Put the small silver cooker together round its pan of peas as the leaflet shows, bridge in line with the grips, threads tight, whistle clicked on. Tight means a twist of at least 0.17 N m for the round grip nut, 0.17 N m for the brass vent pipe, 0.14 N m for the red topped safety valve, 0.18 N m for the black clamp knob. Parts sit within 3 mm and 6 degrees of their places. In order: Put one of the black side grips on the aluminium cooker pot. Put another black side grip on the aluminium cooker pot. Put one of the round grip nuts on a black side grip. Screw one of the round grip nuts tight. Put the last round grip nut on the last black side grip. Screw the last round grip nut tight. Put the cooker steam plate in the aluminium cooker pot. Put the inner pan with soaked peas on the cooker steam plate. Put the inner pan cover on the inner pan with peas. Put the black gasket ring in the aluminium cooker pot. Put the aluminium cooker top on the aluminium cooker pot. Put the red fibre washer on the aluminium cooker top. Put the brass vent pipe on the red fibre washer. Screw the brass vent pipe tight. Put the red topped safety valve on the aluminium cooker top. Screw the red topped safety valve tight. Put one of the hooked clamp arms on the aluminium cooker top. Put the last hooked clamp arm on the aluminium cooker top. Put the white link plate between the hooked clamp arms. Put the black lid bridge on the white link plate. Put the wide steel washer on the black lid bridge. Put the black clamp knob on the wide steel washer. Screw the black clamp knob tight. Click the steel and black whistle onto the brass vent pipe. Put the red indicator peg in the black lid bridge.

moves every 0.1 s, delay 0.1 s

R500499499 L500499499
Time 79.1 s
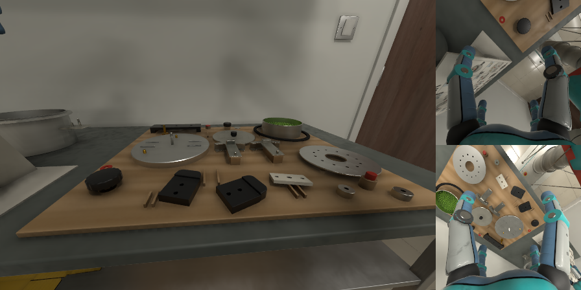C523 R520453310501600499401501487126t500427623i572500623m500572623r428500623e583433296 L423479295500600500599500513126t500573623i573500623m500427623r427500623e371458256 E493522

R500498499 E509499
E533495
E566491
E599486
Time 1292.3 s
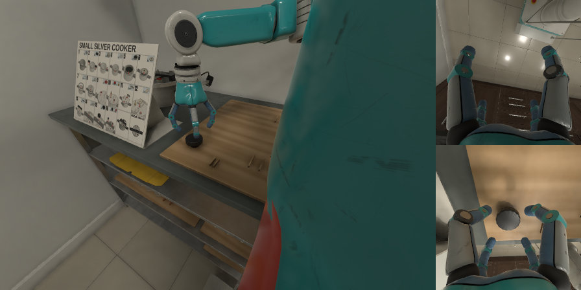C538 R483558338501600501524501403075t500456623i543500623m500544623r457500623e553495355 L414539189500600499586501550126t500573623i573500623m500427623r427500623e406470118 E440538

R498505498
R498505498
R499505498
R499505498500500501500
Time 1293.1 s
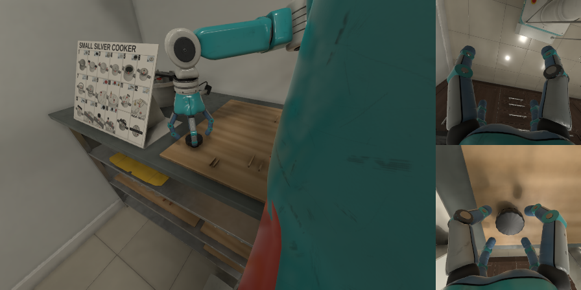C538 R481564337500600501524501403075t500456623i543500623m500544623r457500623e551499354 L414539189500600499586501550126t500573623i573500623m500427623r427500623e406470118 E440538

R501502500
R501500499
hold
hold
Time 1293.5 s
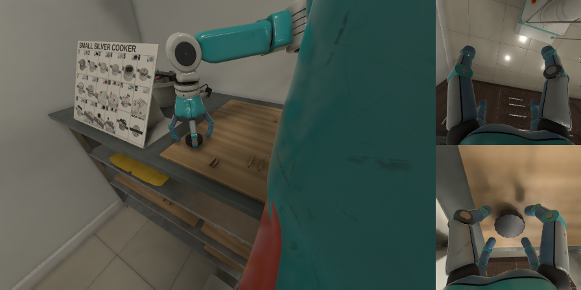C538 R481565337500600501524501403075t500456623i543500623m500544623r457500623e551500354 L414539189500600499586501550126t500573623i573500623m500427623r427500623e406470118 E440538

hold
hold
R500500500t500502500i498500500m500498500r502500500
R501502499t500505499i492500499m500492499r508500499
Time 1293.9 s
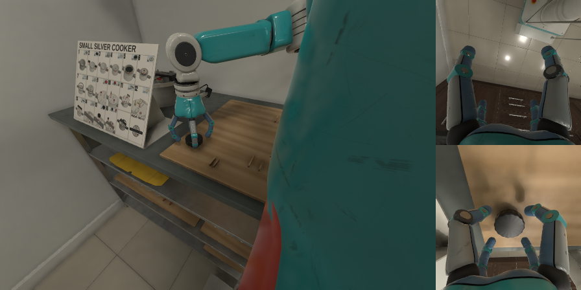C538 R481566337500600501524501403075t500456623i543500623m500544623r457500623e551500354 L414539189500600499586501550126t500573623i573500623m500427623r427500623e406470118 E440538

R501503499t500501500i498500500m500498500r502500500
R501503500t500505499i493500499m500493499r507500499
R501503500t500501501i501500501m500500501r499500501
R501502499
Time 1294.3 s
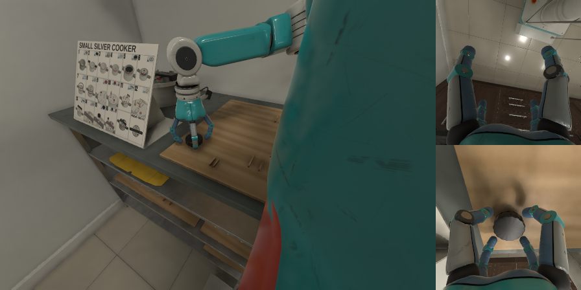C538 R482568336500600501524501403065t500460623i538500622m500538623r462500623e551501353 L414539189500600499586501550126t500573623i573500623m500427623r427500623e406470118 E440538

hold
R500499500m500501500r499500500
hold
hold
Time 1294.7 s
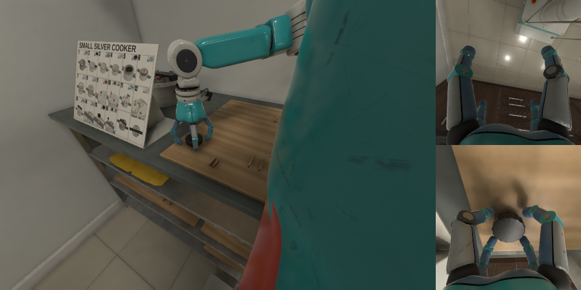C538 R482568336500600501524501403066t500460624i539500623m500539623r460500623e551502353 L414539189500600499586501550126t500573623i573500623m500427623r427500623e406470118 E440538

hold
Rt500506500i495500500m500495500r505500500
hold
Rt500506500i495500500m500495500r505500500
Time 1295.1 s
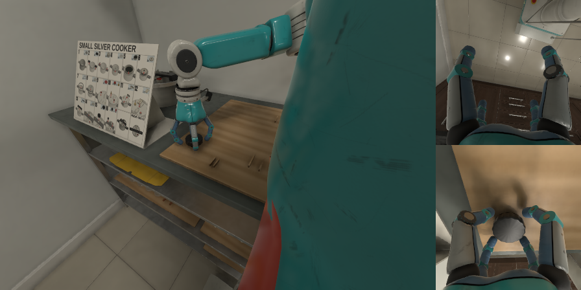C538 R482568336500600501524501403062t500463624i538500623m500538623r462500623e551502353 L414539189500600499586501550126t500573623i573500623m500427623r427500623e406470118 E440538

Rt500507500i495500500m500495500r505500500
Rt500506500i495500500m500495500r505500500
Rt500506500i495500500m500495500r505500500
Rt500501499i499500500m500499500r505500500
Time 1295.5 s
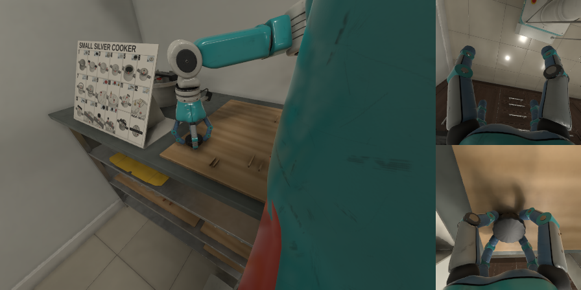C538 R482568336500600501524501403051t500469624i533500624m500533624r468500623e551502353 L414539189500600499586501550126t500573623i573500623m500427623r427500623e406470118 E440538

Rt500503499i498500500m500498500r501500500
Rt500508498i492500498m500491498r507500498
Rt500512496i485500495m500485495r513500495
Rt500515495i481500493m500480493r518500494
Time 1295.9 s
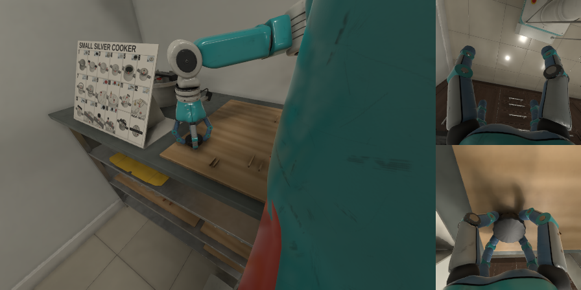C538 R482568336500600501524501403049t500470624i532500624m500533624r469500623e551502353 L414539189500600499586501550126t500573623i573500623m500427623r427500623e406470118 E440538

Rr517500494
hold
hold
hold
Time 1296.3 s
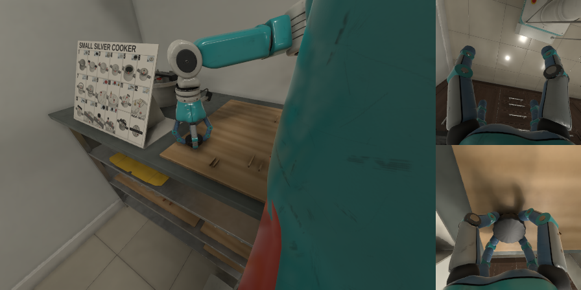C538 R482568336500600501524501403048t500471623i531500623m500532623r470500623e551502353 L414539189500600499586501550126t500573623i573500623m500427623r427500623e406470118 E440538

hold
hold
hold
hold
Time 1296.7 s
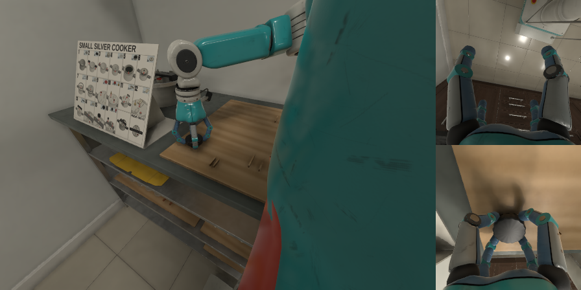C538 R482568336500600501524501403048t500471623i531500623m500532623r470500623e551502353 L414539189500600499586501550126t500573623i573500623m500427623r427500623e406470118 E440538

hold
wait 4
R501497499
R501495499
R500494500
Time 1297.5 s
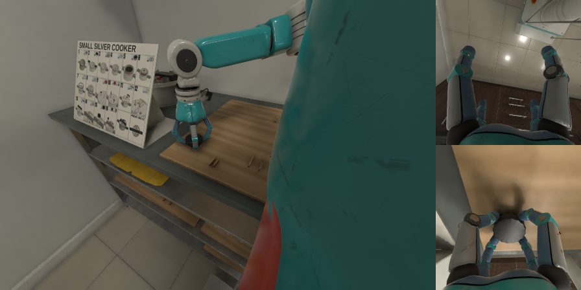C538 R482568336500600501524501403048t500471623i531500623m500532623r470500623e551502353 L414539189500600499586501550126t500573623i573500623m500427623r427500623e406470118 E440538

R500494500
R501493500
R501492499
R501492499
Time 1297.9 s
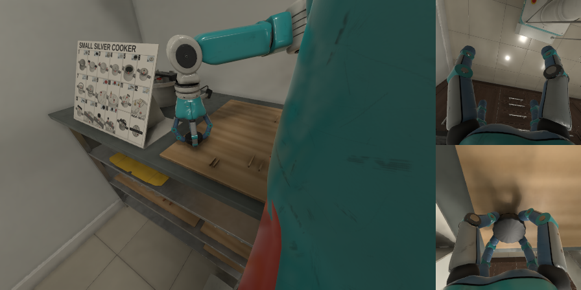C538 R482566336500600501524501403048t500471623i531500623m500532623r470500623e551501354 L414539189500600499586501550126t500573623i573500623m500427623r427500623e406470118 E440538

R501492500
R501492500
hold
R500497499
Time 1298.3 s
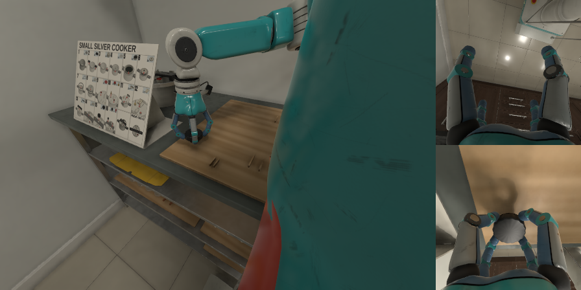C538 R482563336500600501524501403048t500471623i531500623m500532623r470500623e552499354 L414539189500600499586501550126t500573623i573500623m500427623r427500623e406470118 E440538

hold
hold
R501496502500499500500
R502493504
R503490505
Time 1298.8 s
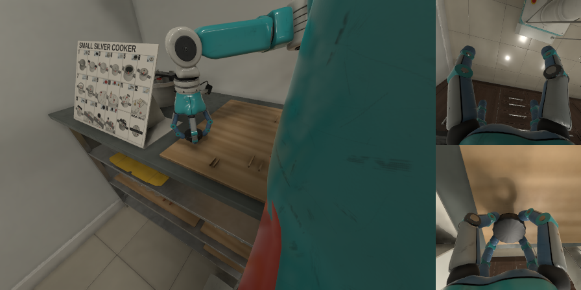C538 R482563336500600501525501403048t500471623i531500623m500532623r470500623e552499354 L414539189500600499586501550126t500573623i573500623m500427623r427500623e406470118 E440538

R504488505
R506486507
R507484508
R508483510
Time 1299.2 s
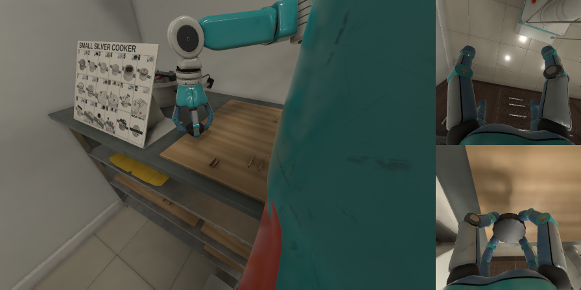C538 R483559339500600501525501403048t500471623i531500623m500532623r470500623e554495355 L414539189500600499586501550126t500573623i573500623m500427623r427500623e406470118 E440538

R509482511500500499500
R510483514500499499500
R510484516
R511486517500499500500
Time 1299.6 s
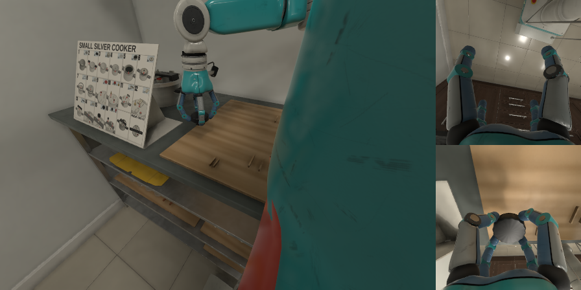C538 R487552344501600501526501403048t500471623i531500623m500532623r470500623e558489356 L414539189500600499586501550126t500573623i573500623m500427623r427500623e406470118 E440538

R511487518
R511487519500499500500
R510487519
R510487518500499500500
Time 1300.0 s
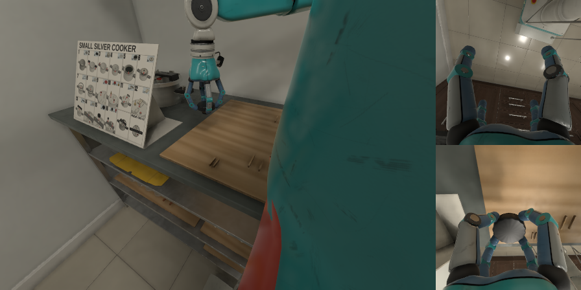C538 R492547352501600501527501404048t500471623i531500623m500532623r470500623e563482356 L414539189500600499586501550126t500573623i573500623m500427623r427500623e406470118 E440538

R511487518
R511487518500499500500
R510487518500498500500
R510487518
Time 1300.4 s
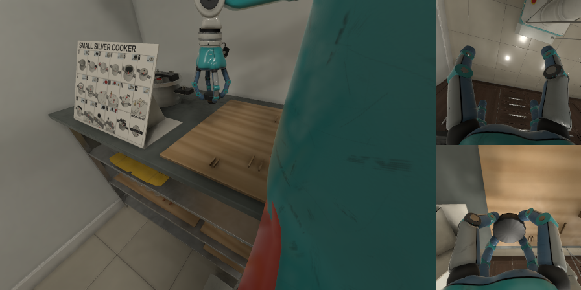C538 R496542360501600501528501404048t500471623i531500623m500532623r470500623e567475355 L414539189500600499586501550126t500573623i573500623m500427623r427500623e406470118 E440538

R511486518500499500500
R512486518
R511487518500499500500
R510488519
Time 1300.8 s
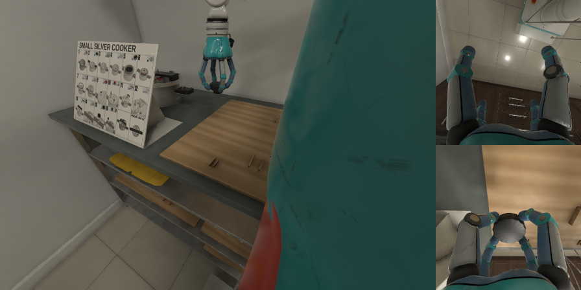C538 R501537368501600501530500405048t500471623i531500623m500532623r470500623e570470354 L414539189500600499586501550126t500573623i573500623m500427623r427500623e406470118 E440538

R510490520500499500500
R511491520500499500500
R511492519500499500500
R510492518501499500500
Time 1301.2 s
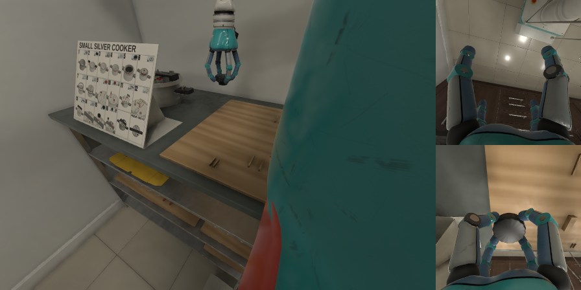C538 R505533377501600500531500405048t500471623i531500623m500532623r470500623e572467353 L414539189500600499586501550126t500573623i573500623m500427623r427500623e406470118 E440538

R509492516501499500500
R507493513500499500500
R506494510i483501494m501481493r516501494
R505494508i483501494m501481493r516501494
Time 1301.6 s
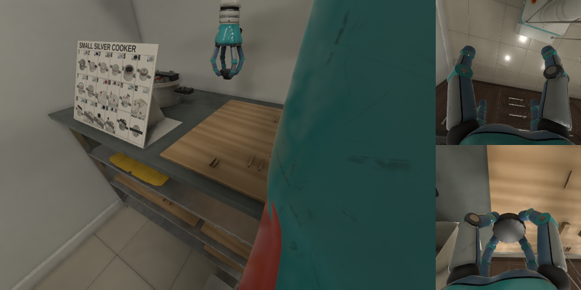C538 R509530384501600501533501406048t500471623i531500623m500532623r470500623e573465352 L414539189500600499586501550126t500573623i573500623m500427623r427500623e406470118 E440538

R504495506i483501494m501481493r516501494
R502496503i483501494m501482493r516501494
Ri483501494m501482493r516501494
R500498500i483501494m501482493r516501494
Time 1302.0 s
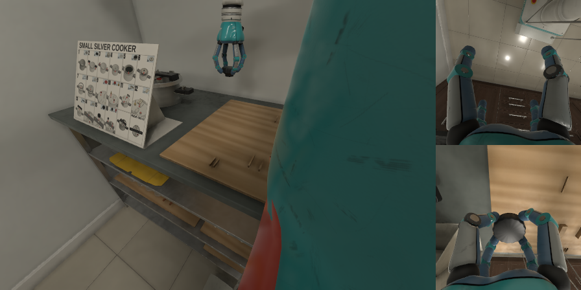C538 R510529387501600501533500406048t500471623i531500623m500532623r470500623e573465352 L414539189500600499586501550126t500573623i573500623m500427623r427500623e406470118 E440538

Ri483501494m501482494r516501495
R501498500i483501494m501482494r516501494
Ri483501494m501482494r516501494 B505500500
Ri483501494m502482494r516501494 B515500500
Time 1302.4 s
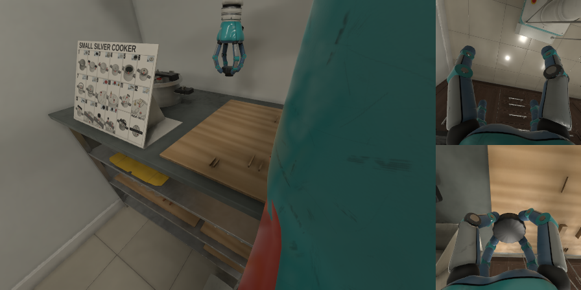C538 R510529387501600501533501406048t500471623i531500623m500532623r470500623e573465352 L414539189500600499586501550126t500573623i573500623m500427623r427500623e406470118 E440538

Ri483501494m502482494r516501494 B525500500
Ri483501494m502482494r516501494 B534500499
R499499500i483501494m502482494r516501494 B543500498
Ri483501494m502482494r516501494 L500499500 B551500497
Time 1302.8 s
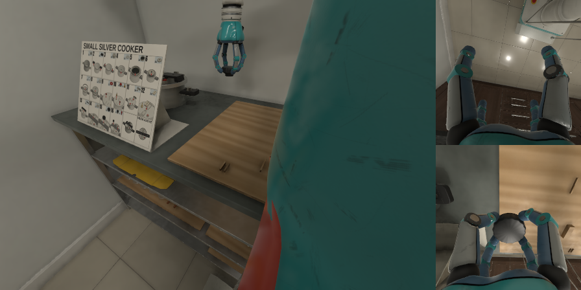C538 R508525391501600501533501406048t500471623i531500623m500532623r470500623e570461357 L412535192499600499586501551126t500573623i573500623m500427623r427500623e404466122 E440538

Ri483501494m502482494r516501494 B558500496
Ri483501494m502482494r516501495 B563499495
Ri482501494m502482494r516501495 B566499495
Ri482501494m502482494r516501494 B568499497
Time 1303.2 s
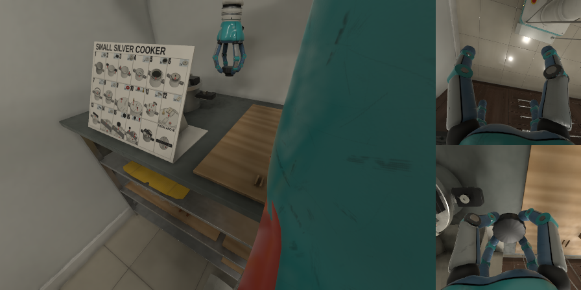C538 R508526393501600501533501405048t500471623i531500623m500532623r470500623e571462358 L411537195500600499587501550126t500573623i573500623m500427623r427500623e403468125 E440538

Ri483501494m502482494r516501494 B567499499
Ri483501494m502482494r516501494 B565499499
Ri483501494m502482494r516501494 B560499500
Ri482501494m502482494r516501494 B554499501
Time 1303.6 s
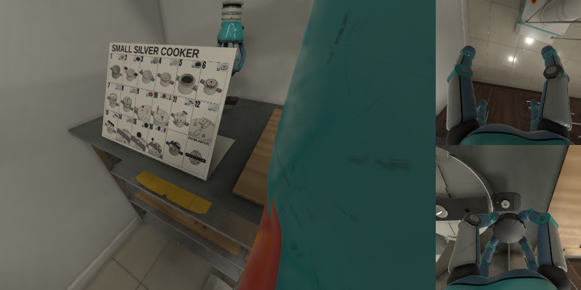C538 R507530393501600501533500406048t500471623i531500623m500532623r470500623e570465358 L410540195500600499587501550126t500573623i573500623m500427623r427500623e403471125 E440538

Ri482501494m502482494r516501494 B548499501
Ri482501494m502482494r516501494 B539499501
Ri483501494m502482494r516501494 B529499502
Ri483501494m502482494r516501494 B519499503
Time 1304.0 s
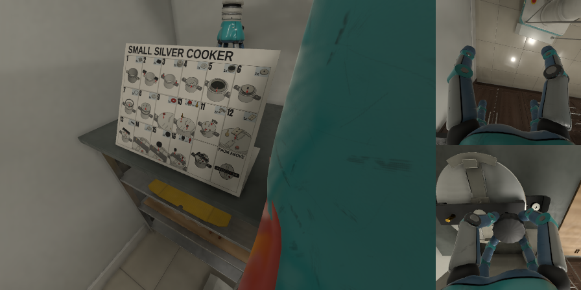C538 R509526391501600501533500405048t500471623i531500623m500532623r470500623e572462356 L411537194500600499587501550126t500573623i573500623m500427623r427500623e404467123 E440538

Ri482501494m502482494r516501495 B509499503
Ri482501494m502482494r516501495
Ri482501494m502482494r516501494
Ri483501494m502482494r516501494
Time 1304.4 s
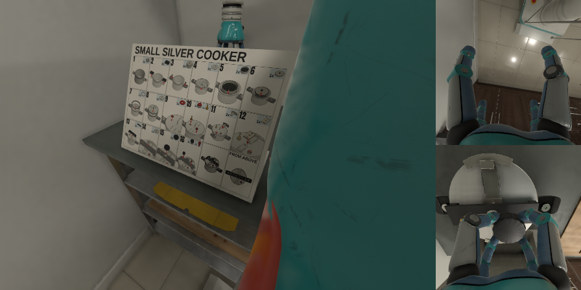C539 R510525389501600501533500406048t500471623i531500623m500532623r470500623e573461355 L414536191500600499587501550126t500573623i573500623m500427623r427500623e406467121 E440538

Ri483501494m502482494r516501494
Ri482501494m502482494r516501494
Ri482501494m502482494r516501494
Ri482501494m502482494r516501495
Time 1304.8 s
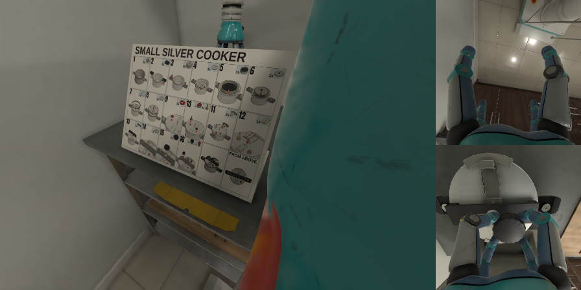C538 R509525390501600501533500406048t500471623i531500623m500532623r470500623e572460356 L413535192500600499586501550126t500573623i573500623m500427623r427500623e405466122 E440538

Ri482501494m502482494r516501495
Ri482501494m502482494r516501495
Ri482501494m502482494r516501494
Ri482501494m502482494r516501494
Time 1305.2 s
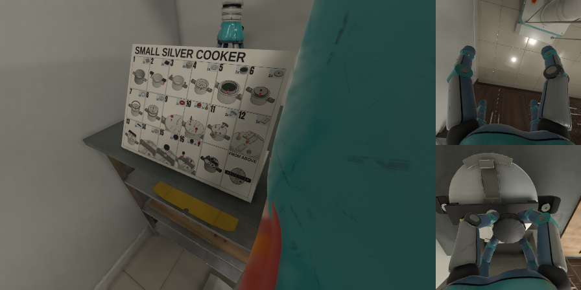C538 R509525390501600501533501406048t500471623i531500623m500532623r470500623e572460356 L413535192500600499586501550126t500573623i573500623m500427623r427500623e405466122 E440538

Ri482501494m502482494r516501494
Ri482502494m502482494r516501494
Ri482502494m502482494r516502495
Ri482502494m502482494r516502495
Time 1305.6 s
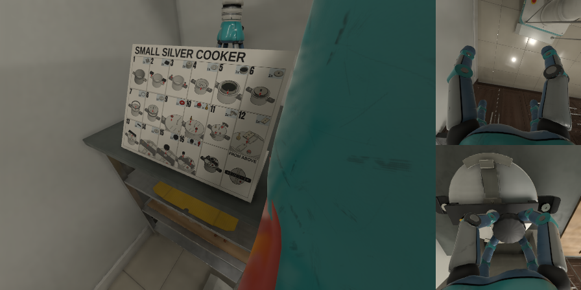C538 R509525390501600501533501406048t500471623i531500623m500532623r470500623e572460356 L413535192500600499586501550126t500573623i573500623m500427623r427500623e405466122 E440538

R500499500i482502494m502482494r516502495
R499498501i482502494m502482494r516502494
R497498501i482502494m502482494r516502494
R495498501i482502494m502482494r516502494
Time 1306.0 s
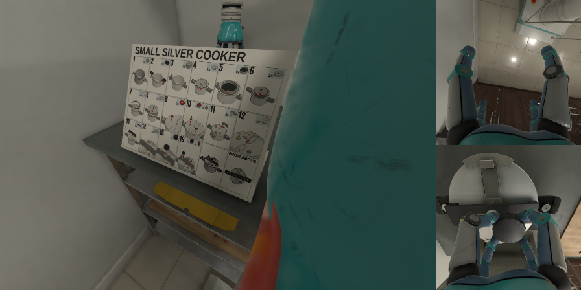C538 R509525390501600501533501406048t500471623i531500623m500532623r470500623e571461356 L413535192500600499586501550126t500573623i573500623m500427623r427500623e405466122 E440538

R495499501i482502494m502482494r516502495
R495499502500499500500i482502494m502482494r516502495
R494499503i482502494m502482494r516502495
R493499504i482502494m502482495r516502495
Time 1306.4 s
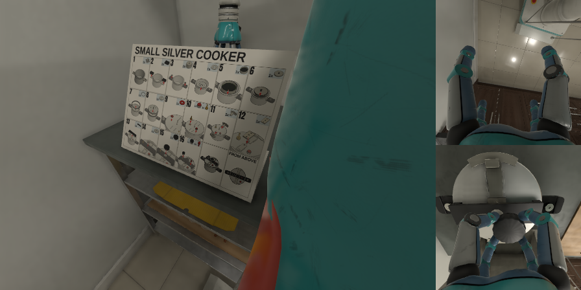C538 R507525391501600501534500406048t500471623i531500623m500532623r470500623e569463357 L413535192500600499586501550126t500573623i573500623m500427623r427500623e405466122 E440538

R493499504i482502494m502482494r516502494
R493499503i482502494m502482494r516502495
R495500503501499500500i482502494m502481494r516502495
R496501502i482502494m502481494r516502495
